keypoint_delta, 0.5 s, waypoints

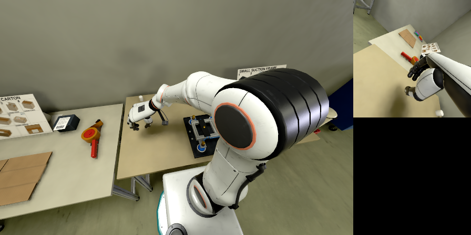R -211 587 409, -15 98 15, -98 -13 -17, 31, tips 21 40 177, 34 93 178, 9 93 178, -14 57 94, -30 55 85. Base. Camera 725, 0 78 63, 100 0 0

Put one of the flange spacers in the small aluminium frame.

R492512604525502467525503531t500499500i500500500m500501500r500499500l500500499 B500500500
